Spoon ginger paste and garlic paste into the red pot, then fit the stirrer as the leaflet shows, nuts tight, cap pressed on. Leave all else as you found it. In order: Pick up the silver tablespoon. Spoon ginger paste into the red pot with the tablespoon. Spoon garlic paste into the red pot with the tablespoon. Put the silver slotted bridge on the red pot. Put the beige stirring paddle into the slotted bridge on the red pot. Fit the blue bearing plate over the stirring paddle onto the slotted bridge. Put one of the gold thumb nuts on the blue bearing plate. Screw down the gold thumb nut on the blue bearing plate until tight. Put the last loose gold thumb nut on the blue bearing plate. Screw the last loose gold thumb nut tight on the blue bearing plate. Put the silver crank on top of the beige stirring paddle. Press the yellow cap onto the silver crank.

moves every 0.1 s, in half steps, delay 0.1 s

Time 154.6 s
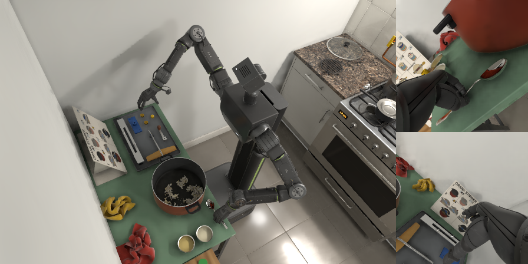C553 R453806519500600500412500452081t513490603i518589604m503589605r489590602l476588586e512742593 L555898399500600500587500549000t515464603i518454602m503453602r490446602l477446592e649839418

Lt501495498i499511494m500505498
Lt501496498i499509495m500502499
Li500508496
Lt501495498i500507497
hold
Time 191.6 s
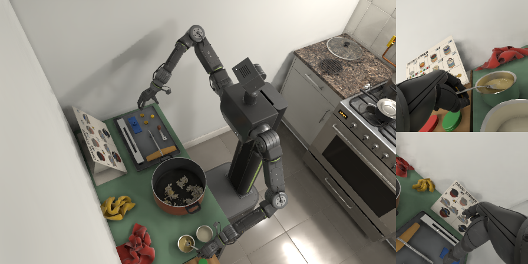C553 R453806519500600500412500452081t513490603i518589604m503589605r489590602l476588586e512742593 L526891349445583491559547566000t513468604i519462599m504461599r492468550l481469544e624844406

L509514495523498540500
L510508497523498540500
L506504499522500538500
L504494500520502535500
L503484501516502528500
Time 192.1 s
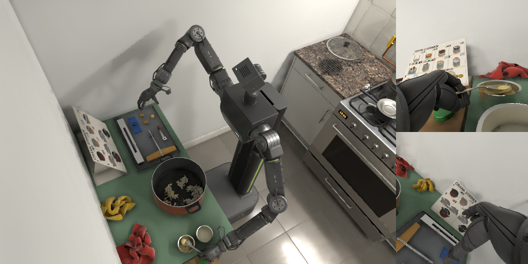C553 R453806519500600500412500452081t513490603i518589604m503589605r489590602l476588586e512742593 L527894348424564503545550574000t513468604i519462599m504461599r492468550l481469544e622836398

L506464499
L509446499501500502500
L509452499
hold
hold
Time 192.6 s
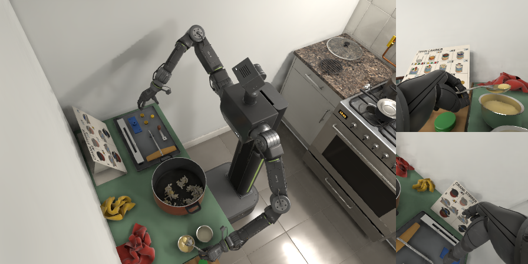C553 R453806519500600500412500452081t513490603i518589604m503589605r489590602l476588586e512742593 L528886347419559506541549576000t513468604i519462599m504461599r492468550l481469544e624833396

hold
hold
hold
hold
hold
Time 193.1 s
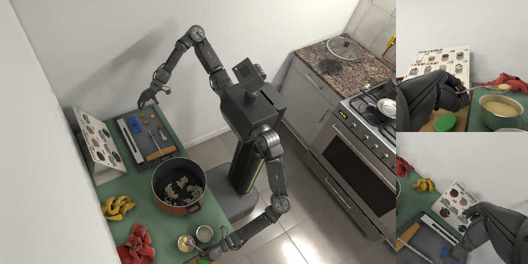C553 R453806519500600500412500452081t513490603i518589604m503589605r489590602l476588586e512742593 L528886347419559506542549576000t513468604i519462599m504461599r492468550l481469544e625832396

hold
hold
hold
hold
hold
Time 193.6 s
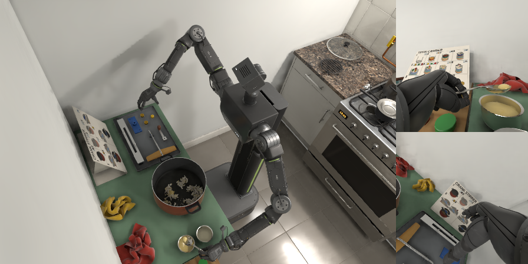C553 R453806519500600500412500452081t513490603i518589604m503589605r489590602l476588586e512742593 L528886347419559506542549576000t513468604i519462599m504461599r492468550l481469544e625832396

hold
hold
hold
hold
hold
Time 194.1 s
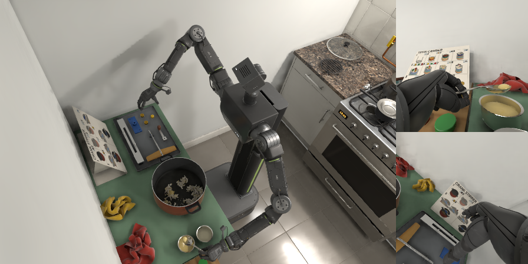C553 R453806519500600500412500452081t513490603i518589604m503589605r489590602l476588586e512742593 L528886347419559506542549576000t513468604i519462599m504461599r492468550l481469544e625832396

hold
hold
hold
hold
hold
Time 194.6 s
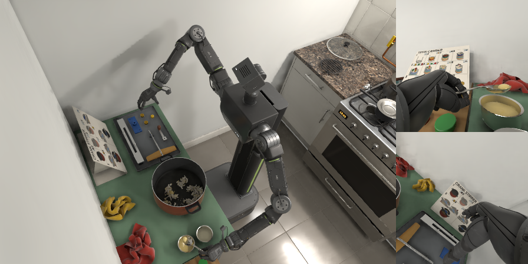C553 R453806519500600500412500452081t513490603i518589604m503589605r489590602l476588586e512742593 L528886347419559506542549576000t513468604i519462599m504461599r492468550l481469544e625832396

hold
hold
hold
hold
hold
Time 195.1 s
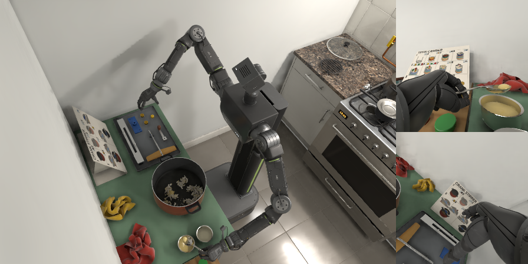C553 R453806519500600500412500452081t513490603i518589604m503589605r489590602l476588586e512742593 L528886347419559506542549576000t513468604i519462599m504461599r492468550l481469544e625832396

hold
hold
hold
hold
hold
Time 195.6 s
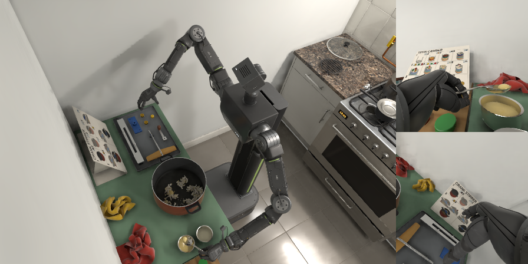C553 R453806519500600500412500452081t513490603i518589604m503589605r489590602l476588586e512742593 L528886347419559506542549576000t513468604i519462599m504461599r492468550l481469544e625832396

hold
hold
hold
hold
hold
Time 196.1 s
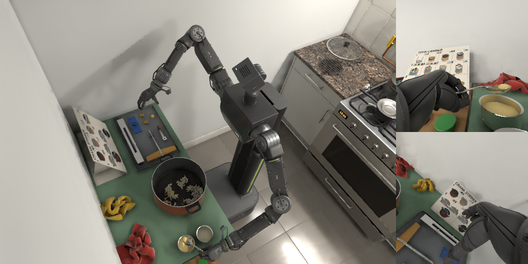C553 R453806519500600500412500452081t513490603i518589604m503589605r489590602l476588586e512742593 L528886347419559506542550576000t513468604i519462599m504461599r492468550l481469544e625832396

hold
hold
hold
hold
hold
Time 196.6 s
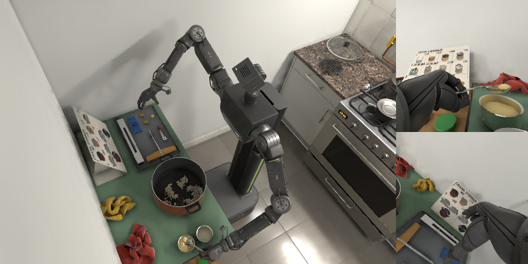C553 R453806519500600500412500452081t513490603i518589604m503589605r489590602l476588586e512742593 L528886347419559506542550576000t513468604i519462599m504461599r492468550l481469544e625832396

hold
hold
hold
hold
hold
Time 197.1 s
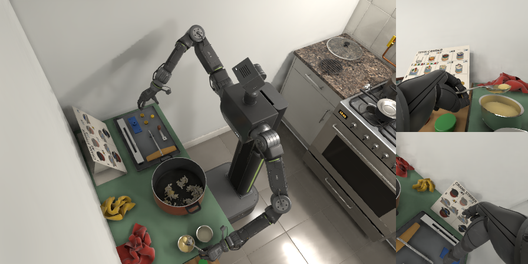C553 R453806519500600500412500452081t513490603i518589604m503589605r489590602l476588586e512742593 L528886347419559506542549576000t513468604i519462599m504461599r492468550l481469544e625832396

hold
hold
hold
hold
hold
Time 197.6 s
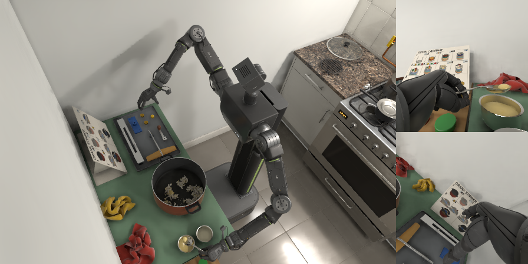C553 R453806519500600500412500452081t513490603i518589604m503589605r489590602l476588586e512742593 L528886347419559506542549576000t513468604i519462599m504461599r492468550l481469544e625832396

hold
hold
hold
hold
hold
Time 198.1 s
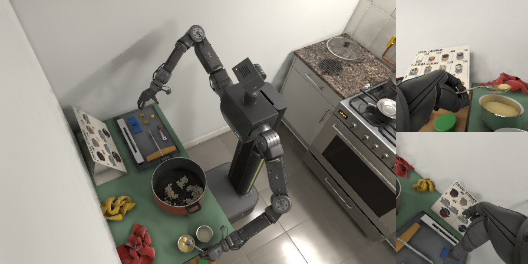C553 R453806519500600500412500452081t513490603i518589604m503589605r489590602l476588586e512742593 L528886347419559506542549576000t513468604i519462599m504461599r492468550l481469544e625832396

L504474523499502498500
L508450546498504497500
L513430566497506495500
L513420575496508493500
L513416578496510493500
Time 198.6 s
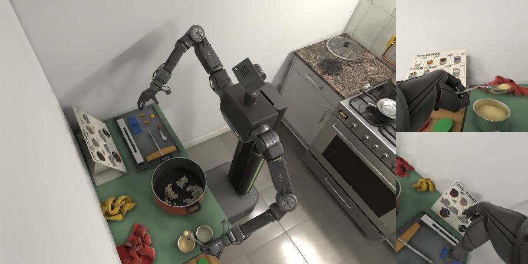C553 R453806519500600500412500452081t513490603i518589604m503589605r489590602l476588586e512742593 L529878355421561507544549575000t513468604i519462599m504461599r492468550l481469544e632831398

L512416576496510493500
L503422574496510493500e527558584
L493430576498510492500
L478446577500510488500
L463458581503510485500
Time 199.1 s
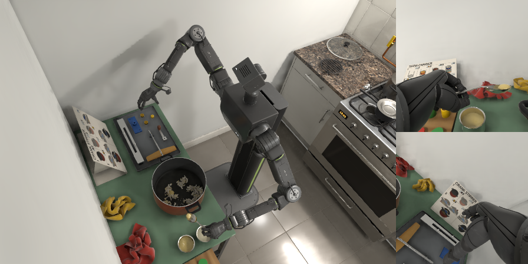C553 R453806519500600500412500452081t513490603i518589604m503589605r489590602l476588586e512742593 L530862371426566510553548570000t513468604i519462599m504461599r492468550l481469544e641842414

L452468581504508484500i498503498r500500499
L445472580505508481500i498506496r500501499
L446476575506508483500i498507496r500501498
L451482567506508483500i499505497
L462488554507504484500i499504498
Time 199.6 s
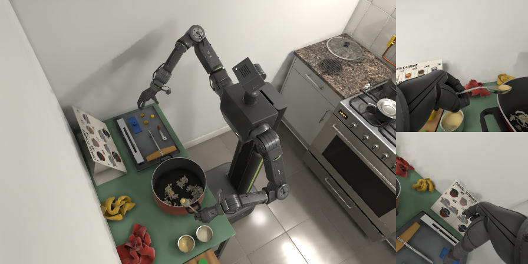C553 R453806519500600500412500452081t513490603i518589604m503589605r489590602l476588586e512742593 L520857388436575517562538568000t513468604i518462599m504461599r492469549l481469544e631852422

L469492543506502483500r500499500
L474494536508498482500
L478496534510496478500
L478500531513494474500
L480502530515492470500
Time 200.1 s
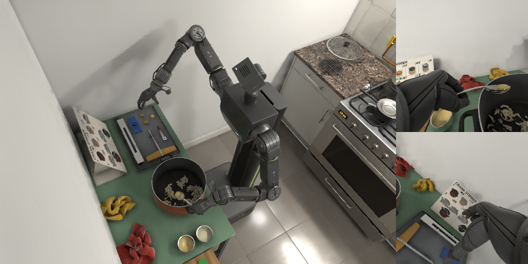C553 R453806519500600500412500452081t513490603i518589604m503589605r489590602l476588586e512742593 L514856397447582521567525570000t513468604i517461600m504461599r492468549l481469544e621856422

L481502527518490467500e436496470
L481502527519488464500e440480447
L480502525520486463500e455438394
L485504522519484461500e471386348
L492506514518484462500e475354339
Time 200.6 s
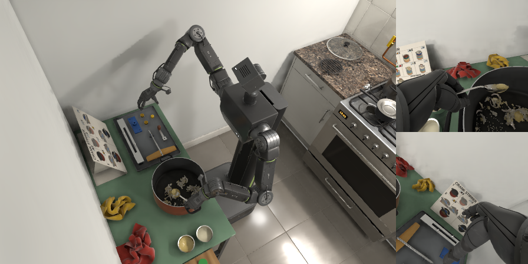C553 R453806520500600500412500452081t513490603i518589604m503589605r489590602l476588586e512742593 L509857404466590529564499577000t513468604i517461600m504461599r492468549l481469544e608853414

L500510507517484465500e469350366
L501510506518484467500e459364401
L500510507517484469500e450380429
L496508509517486469500e443396449
L493508508517486469500e441408465
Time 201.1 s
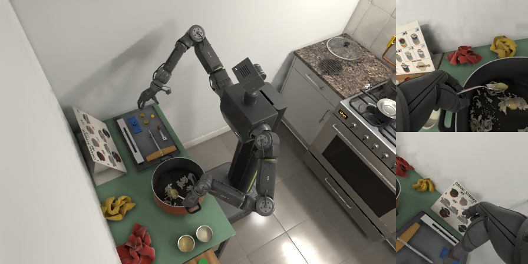C553 R453806519500600500412500452081t513490603i518589604m503589605r489590602l476588586e512742593 L508859406486592536551476582000t513468604i517461600m504461599r492468549l481469544e600825388

L492506509517486469500e436418477
L493506511517486469500e436426486
L493506511517488469500e436436493
L494506513517488469500e437442499
L494506513514486469500e437448506
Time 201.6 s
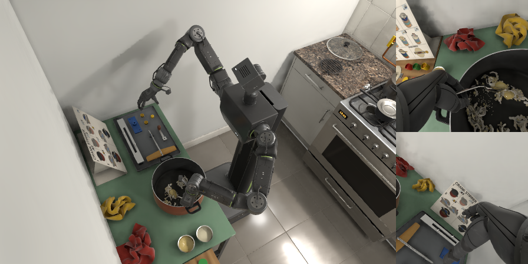C553 R453806519500600500412500452081t513490603i518589604m503589605r489590602l476588586e512742593 L507862409502589546535456583000t513468604i517461600m504461599r492468549l481469544e588808383

L492506514514486469500e437452511
L491508512514486469500e437456515
L491510512515488470500e439462519
L493508511515488470500e439462521
L493506508515488473500e444466523
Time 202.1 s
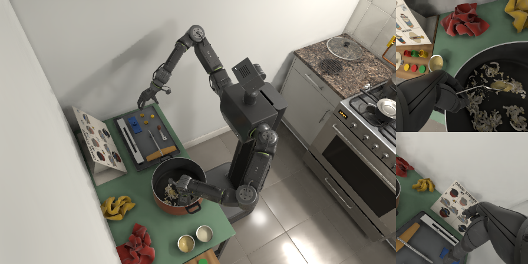C553 R453806519500600500412500452081t513490603i518589604m503589605r489590602l476588586e512742593 L505863412517581557515441579000t513468604i517461600m504461599r492468549l481469544e575798385

L496502505510490481500i500507496r500500501e455476519
L498500504i499510494
L501500502i499512492r500500502
Li500512492
Li498512492
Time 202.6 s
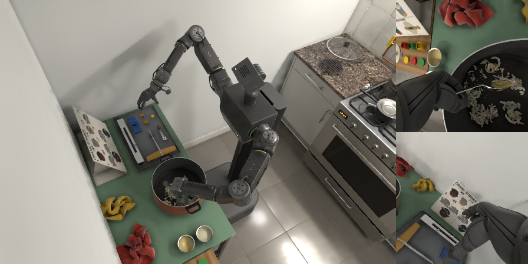C553 R453806520500600500412500452081t513490603i518589604m503589605r489590602l476588586e512742593 L504864413522575562504436577000t513469604i518463599m504462599r492469550l481469544e567793388

Li498512491r500499500
Lr500499498
Li499512491
Lr500499497
Li500512491
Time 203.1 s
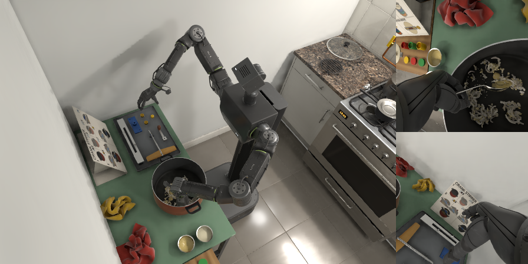C553 R453806519500600500412500452081t513490603i518589604m503589605r489590602l476588586e512742593 L504864413522575562504436577000t513470605i517464598m504462599r492468549l481469544e567793388

hold
Lr499500501
hold
hold
Li500503498r501501502
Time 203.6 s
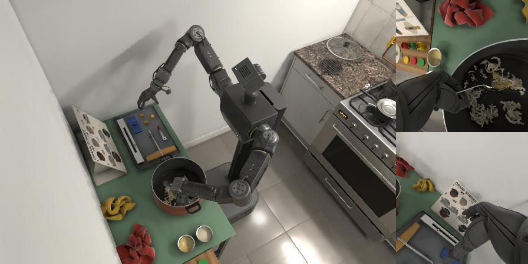C553 R453806519500600500412500452081t513490603i518589604m503589605r489590602l476588586e512742593 L504864413522575562504436577000t513470605i517464598m504462599r491468548l481469544e567793388

Li500504497r501501503
Li500506496r502501503
Li500509494r501500502
Li498511492r500499500
Li498511492r499498498
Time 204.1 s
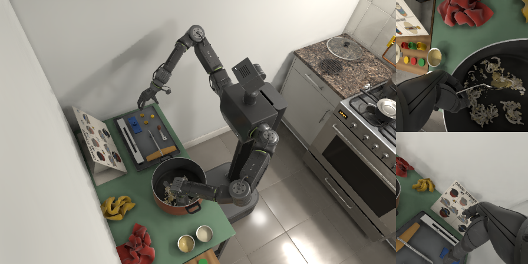C553 R453806519500600500412500452081t513490603i518589604m503589605r489590602l476588586e512742593 L504864413522575562504436577000t513469604i518463599m504462599r493469552l481469544e567793388

Li498511492r498498496
Li499511492r498498495
Lr498499496
hold
Lr500501501
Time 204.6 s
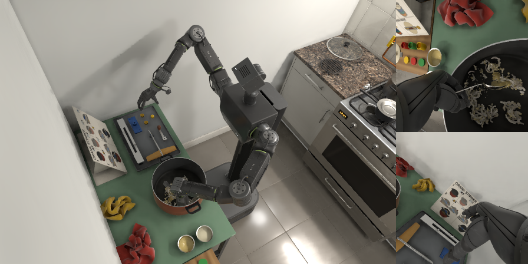C553 R453806519500600500412500452081t513490603i518589604m503589605r489590602l476588586e512742593 L504864413522575562504436577000t513470605i517463598m504462599r490467547l481469544e567793388

Lr501502504
Lr502501506
Li499511492r503501506
Lr502500505
Li498511492r501499501
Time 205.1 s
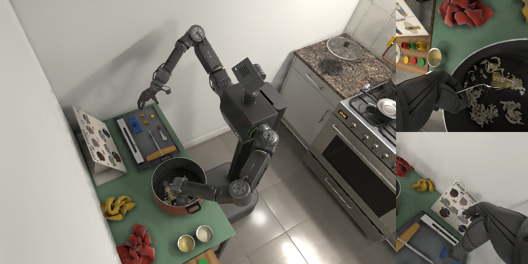C553 R453806519500600500412500452081t513490603i518589604m503589605r489590602l476588586e512742593 L504864413522575562504436577000t513470605i517463598m504462599r493469553l481469544e567793388

Lr499498496
Lr498499493
Li498511492r497499493
Lr496499493
Li499511492
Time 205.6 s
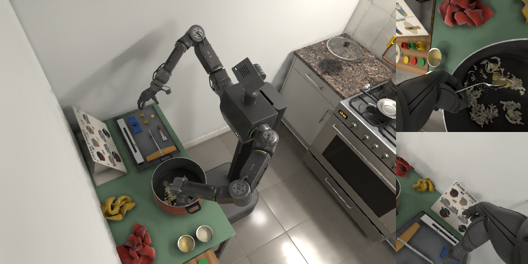C553 R453806519500600500412500452081t513490603i518589604m503589605r489590602l476588586e512742593 L504864413522575562504436577000t513470605i518464598m504462599r491468547l481469544e567793388

Lr498500499
Li500511492r501501504
Lr503501507
Lr503501507
Li500511492r503500508
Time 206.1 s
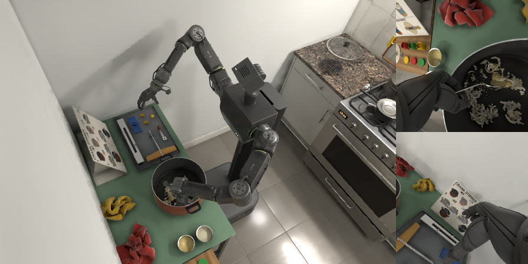C553 R453806519500600500412500452081t513490603i518589604m503589605r489590602l476588586e512742593 L504864413522575562504436577000t513470605i517464598m504462599r491469550l481469544e567793388

Li499511492r502499504
Lr500499498
Li498511492r499499495
Lr497500493
Lr497499493
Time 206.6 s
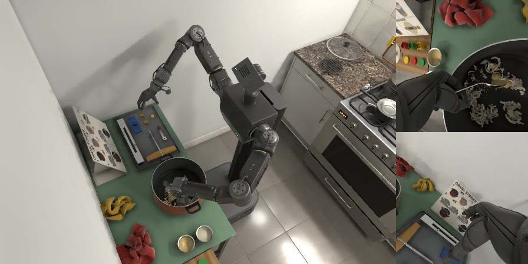C553 R453806519500600500412500452081t513490603i518589604m503589605r489590602l476588586e512742593 L504864413522575562504436577000t513470605i517464598m504462599r493468551l481469544e567793388

Li499511491r496499493
L503496501499502503500
L505486497494506510500r499500500e512482493
L510476494490512522500i500511492r502500505e528464484
Re497496495 L514468492485514530500r504501507e537450481
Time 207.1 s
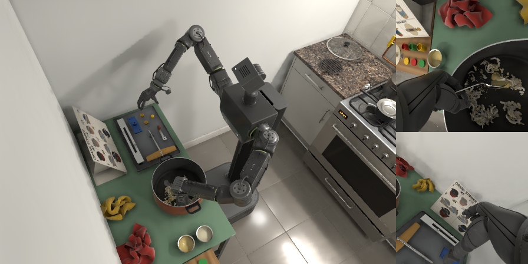C553 R453806519500600500412500452081t513490603i518589604m503589605r489590602l476588586e512742593 L504863413521577560507437578000t513471605i517465598m504462599r489468545l480469544e568792388

L517466493482516533500r503500507e542448481
Re496504498 L517462493482516533500r503499507e549458481
L518462492483518535500i499511492e552470482
L517464490483518535500r500499500e561484481
L516464488483518535500r498499494e563496482
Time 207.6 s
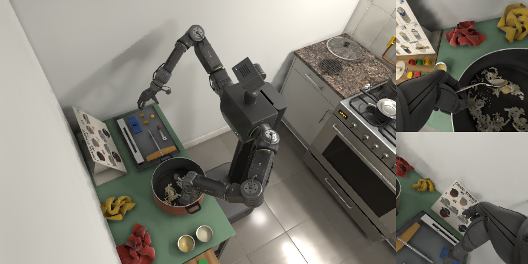C553 R453806520500600500412500452081t513490603i518589604m503589605r489590602l476588586e512742593 L507856411507587548531452582000t513471605i517464598m504462599r494468555l481469544e578783383

L517466490484516532500i498511492r497500493
L517466493484516532500
L516466491483516535500
L514468492484516532500
L510476494488512523500
